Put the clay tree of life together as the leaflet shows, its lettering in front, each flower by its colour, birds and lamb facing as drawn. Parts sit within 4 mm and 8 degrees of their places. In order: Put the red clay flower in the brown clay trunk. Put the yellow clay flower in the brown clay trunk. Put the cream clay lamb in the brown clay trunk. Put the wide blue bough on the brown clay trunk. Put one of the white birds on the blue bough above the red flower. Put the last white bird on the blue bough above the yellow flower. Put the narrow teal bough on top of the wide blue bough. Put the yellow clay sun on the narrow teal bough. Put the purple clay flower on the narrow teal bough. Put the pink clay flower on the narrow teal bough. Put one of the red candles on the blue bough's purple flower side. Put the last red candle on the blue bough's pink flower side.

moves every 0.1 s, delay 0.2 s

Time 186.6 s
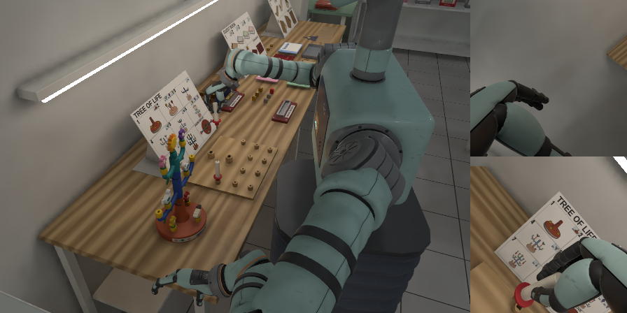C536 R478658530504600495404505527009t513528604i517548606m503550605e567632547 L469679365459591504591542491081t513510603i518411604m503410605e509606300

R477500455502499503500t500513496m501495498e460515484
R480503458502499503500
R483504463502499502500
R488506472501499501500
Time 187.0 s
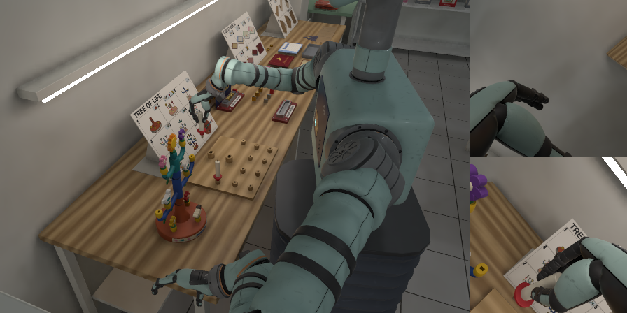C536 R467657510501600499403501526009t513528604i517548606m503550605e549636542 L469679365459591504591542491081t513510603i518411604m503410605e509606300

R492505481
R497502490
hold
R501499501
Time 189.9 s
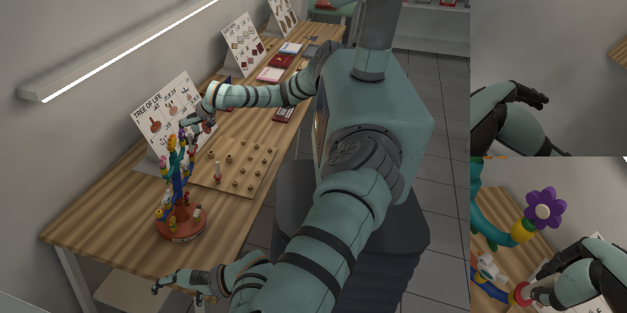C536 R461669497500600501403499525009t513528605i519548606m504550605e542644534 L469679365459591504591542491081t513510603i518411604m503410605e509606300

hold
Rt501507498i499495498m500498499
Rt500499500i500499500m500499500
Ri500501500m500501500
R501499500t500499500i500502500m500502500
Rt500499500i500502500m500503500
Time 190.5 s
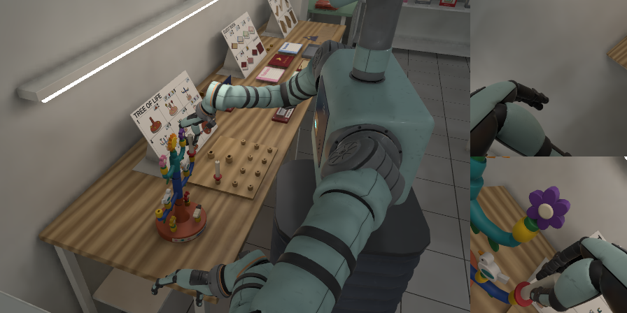C536 R461669497499600501403499525011t513526605i519549606m504551606e542644534 L469679365459591504591542491081t513510603i518411604m503410605e509606300

Rt500498500i500503500m500503500
Rt500492500i500510500m500508500
Ri500510500m500508500
hold
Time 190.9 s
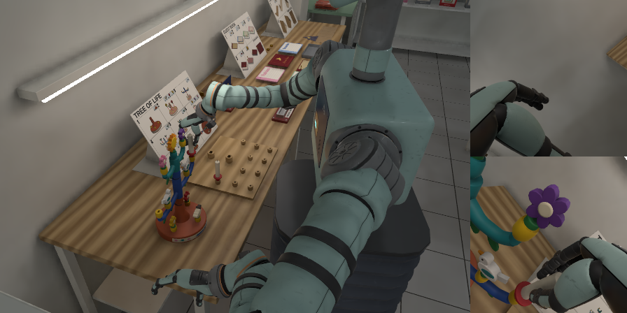C536 R461669497499600501403499525016t513524605i519552606m504554605e542644534 L469679365459591504591542491081t513510603i518411604m503410605e509606300

Rm500502500
Ri499501500
hold
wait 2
R501495500
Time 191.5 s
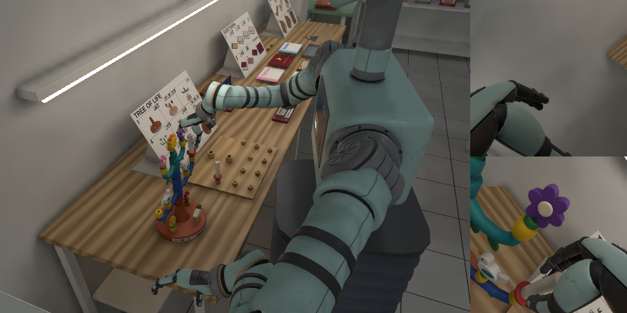C536 R461669497499600501403499525031t513518605i518561606m504561606e542644534 L469679365459591504591542491081t513510603i518411604m503410605e509606300

R501489500
R501481500
R501474500
R503471505500501499500
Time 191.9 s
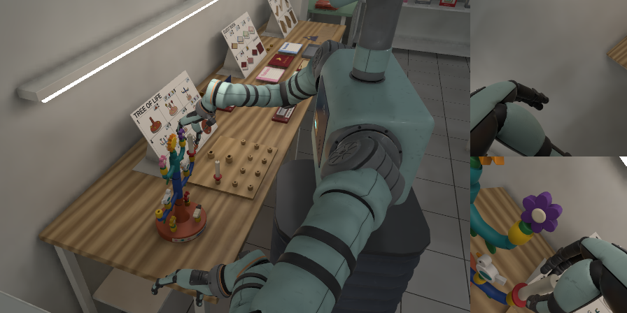C536 R461666497499600501403499525031t513518605i518561606m504561606e541644534 L469679365459591504591542491081t513510603i518411604m503410605e509606300

R506472513499502499500
R515483520498504497500
R527501524498507495500
R530520521499506496500
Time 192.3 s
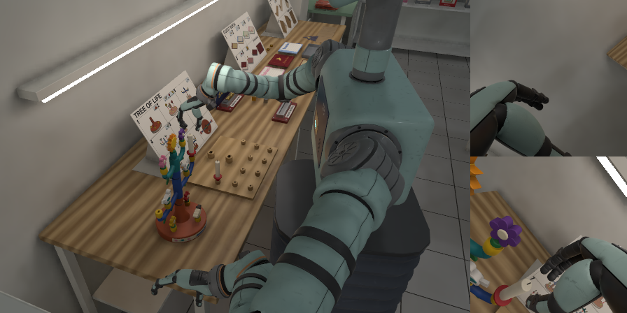C536 R463655501501600500404500527031t513518605i518561606m504561606e539639537 L469679365459591504591542491081t513510603i518411604m503410605e509606300

R525536515500503499500
R520545510501501502500
R517548507501500503500
R515546505501500503500
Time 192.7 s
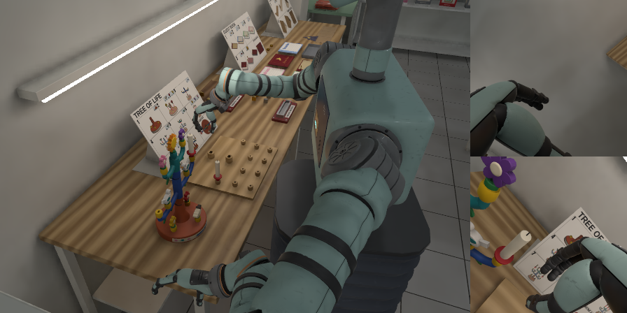C536 R474666509504600498406504534031t513518605i518561606m504561606e553640541 L469679365459591504591542491081t513510603i518411604m503410605e509606300

R514542505501500502500
R511535504501500502500
R508526503
R506515502
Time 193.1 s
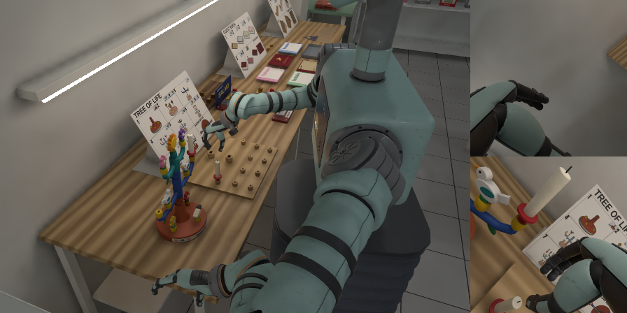C536 R480686512501600500406501534031t513518605i518561606m504561606e567645537 L469679365459591504591542491081t513510603i518411604m503410605e509606300

R503506501
hold
hold
hold
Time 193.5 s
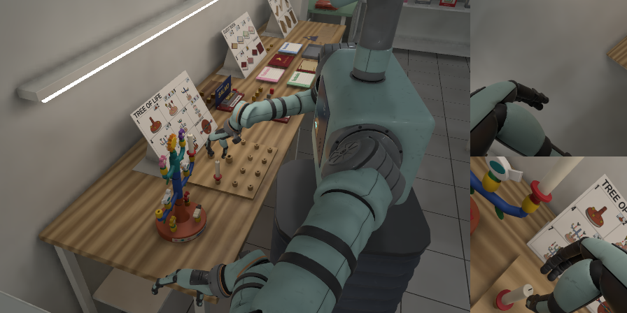C536 R482692512500600500406500534031t513518605i518561606m504561606e572646536 L469679365459591504591542491081t513510603i518411604m503410605e509606300

hold
R501506500
R501516500
R501523500
R501527499
R501523499
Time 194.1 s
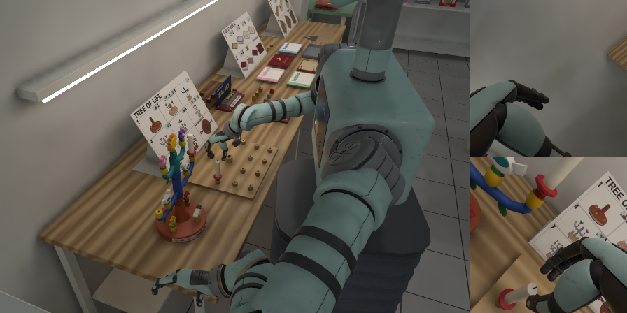C536 R481696512500600500406500534031t513518605i518561606m504561606e572648535 L469679365459591504591542491081t513510603i518411604m503410605e509606300

R501516500
R501508500
hold
hold
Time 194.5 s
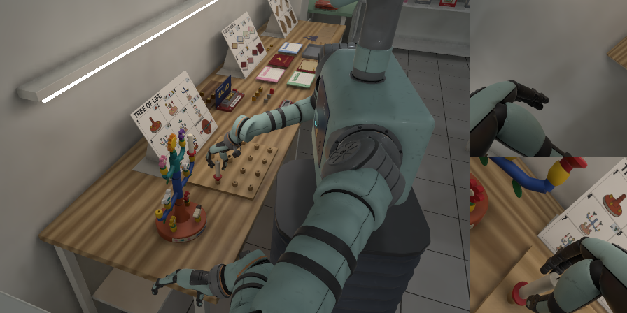C536 R482707512500600500406500534031t513518605i518561606m504561606e572650531 L469679365459591504591542491081t513510603i518411604m503410605e509606300

hold
Rt500506500i500492500m500494500
hold
Rt500506500i500492499m500494500
Rt500505500i500492499m500494500
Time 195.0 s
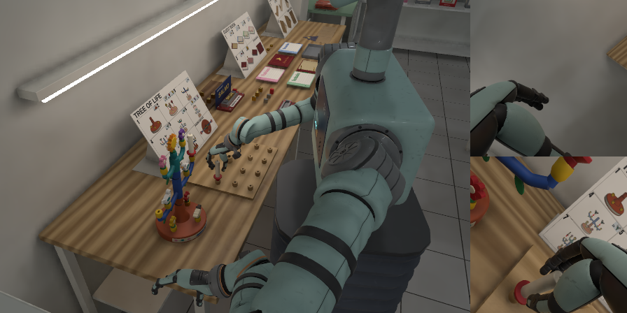C536 R482707512500600500406500534025t513520605i518557606m504558606e572651531 L469679365459591504591542491081t513510603i518411604m503410605e509606300

Rt499505500i500493500m500494500
Rt499505500i500494500m500494500
Rt500501499i500500499m500494499
Rt500505499i500496499m500499499
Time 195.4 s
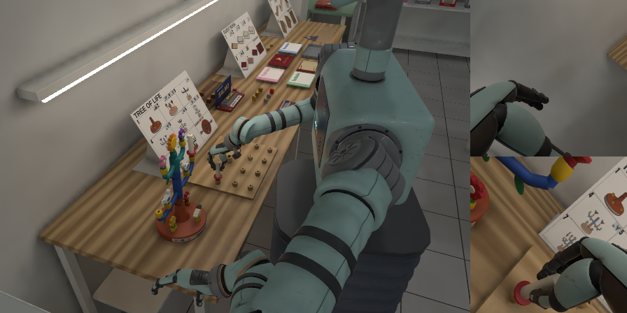C536 R482707512500600500406500534012t513525605i518549606m504551606e572651531 L469679365459591504591542491081t513510603i518411604m503410605e509606300

Rt501510497i500493498m500498499
Rt501513496i499491497m500498498
R500497500m500497498
R500495500m500496498
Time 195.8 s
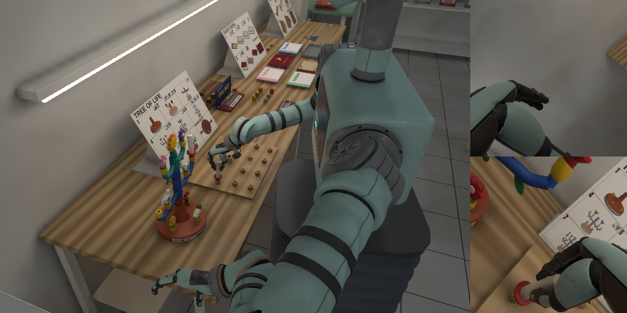C536 R482707512500600500406500534010t513526605i518548606m503550606e572651531 L469679365459591504591542491081t513510603i518411604m503410605e509606300

R501492500
R501488500t501512497i500491497
R501486500
R501487500
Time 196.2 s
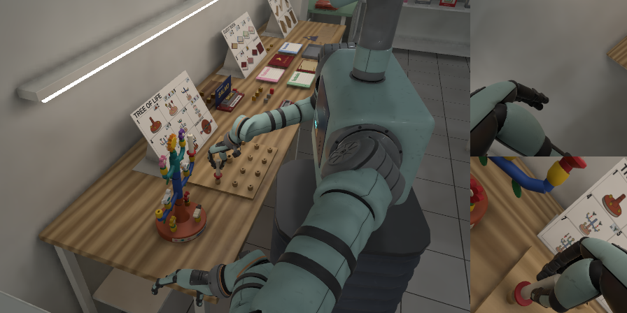C536 R481705512500600500406500534010t513527604i517548606m503550605e572650532 L469679365459591504591542491081t513510603i518411604m503410605e509606300

R501490500t501513496
R500494500
hold
Rt502513496i499491497m501495498
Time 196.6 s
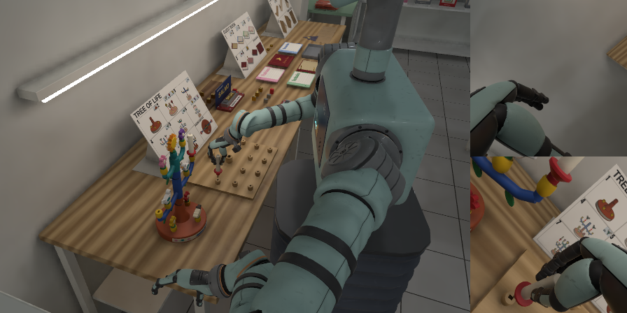C536 R482701512500600500406500534009t512527605i518547606m503550605e572649533 L469679365459591504591542491081t513510603i518411604m503410605e509606300

hold
R498493502t502514495i498490496
R492484505m500495498
R485474508
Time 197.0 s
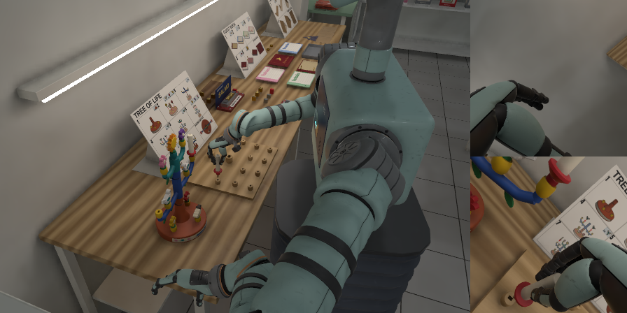C536 R481700512500600500406500534009t513527605i519547606m504550605e572649533 L469679365459591504591542491081t513510603i518411604m503410605e509606300

R478465511t502515495e477487514
R473459510499499499500
R471454508
R470453504499499499500
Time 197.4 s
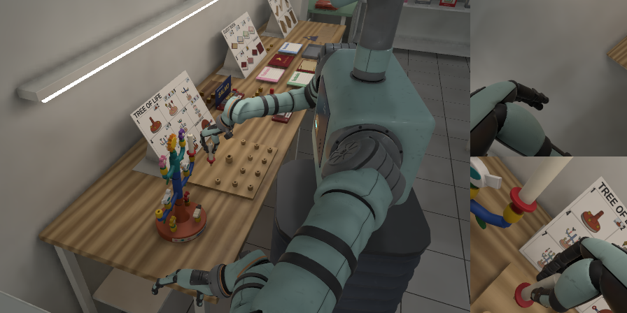C536 R473688516500600500406500534009t512527604i517547606m503550605e566646537 L469679365459591504590542491081t513510603i518411604m503410605e509606300

R470453499498499499500
R470454492498499499500
R470456484498499499500
R471460476498499499500
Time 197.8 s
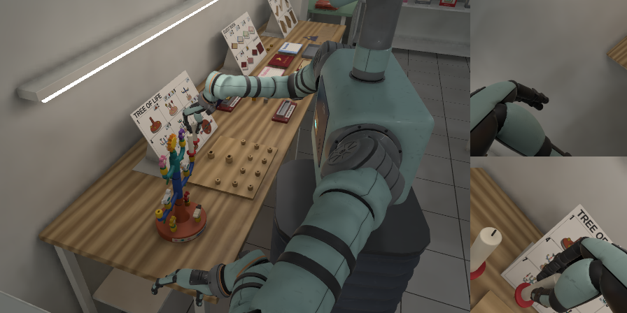C536 R460668517502600497405503532009t512527604i517547606m503550605e550639540 L469679365459591504591542491081t513510603i518411604m503410605e509606300

R474465468
R477470460499498500500
R479475455498498500500
R480479453
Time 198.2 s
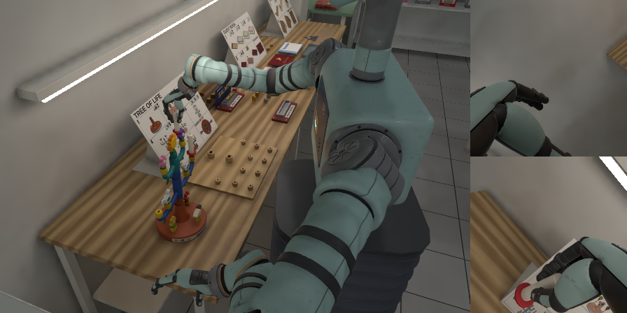C536 R447652505504600495405505530009t512527604i517547606m503550605e530634537 L469679365459591504591542491081t513510603i518411604m503410605e509606300

R481482452500499500500
R482485450500498500500
R484488449
R485492448501499501500
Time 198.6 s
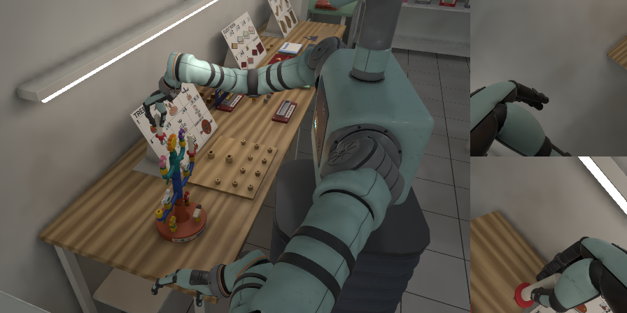C536 R438644483505600495404506528009t512527604i517547606m503550605e512629525 L469679365459591504591542491081t513510603i518411604m503410605e509606300

R487497448501499502500
R490503447501498502500
R495508447501498502500
R503514450502498502500
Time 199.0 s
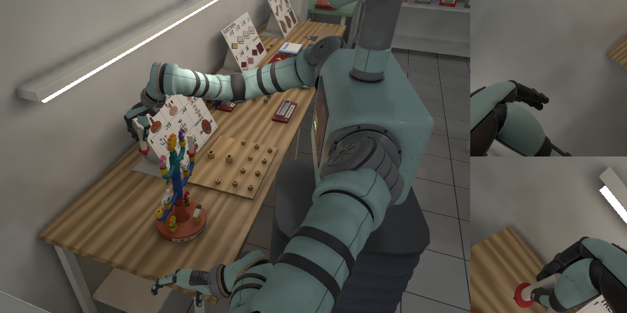C536 R431642460504600496404505527009t512527604i517547606m503550605e499626509 L469679365459591504591542491081t513510603i518411604m503410605e509606300

R513521455
R522526464501499501500
R527527474
R527523484500499500500
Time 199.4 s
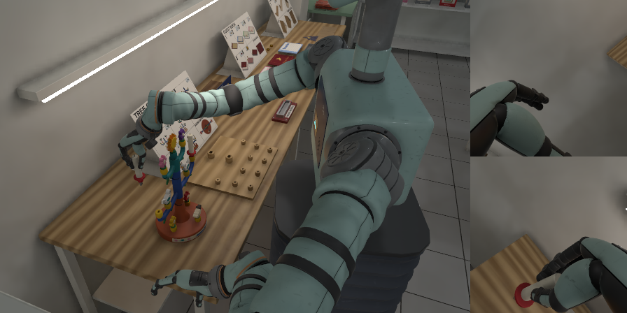C536 R434650438502600499403502525009t512527604i517547606m503550605e496628493 L469679364459591504591542491081t513510603i518411604m503410605e509606300

R522517491
R514510496499499500500
R506504499
hold
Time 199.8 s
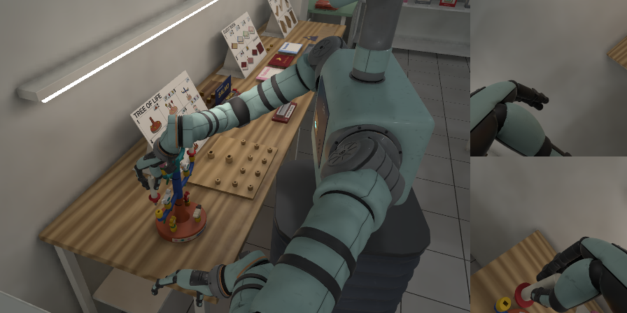C536 R444660431502600500403502523009t512527604i517547606m503550605e500636490 L469679365459591504591542491081t513510603i518411604m503410605e509606300

hold
hold
hold
hold
R502498502
